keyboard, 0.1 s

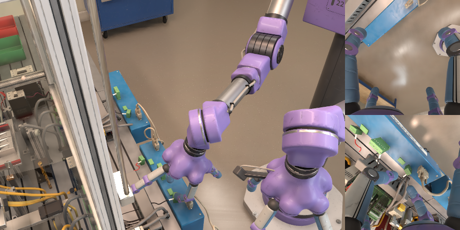R -6 889 598, -28 96 1, 37 12 -92, 35, tips 0 -27 179, 145 0 159, 0 27 179, -146 0 158. L 239 726 400, 6 100 -4, -56 6 83, 195, tips 0 110 179, 110 0 179, 0 -110 179, -110 0 179. Camera 986, -1 71 71, 100 1 0

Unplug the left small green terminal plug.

R> d2 r17 w6
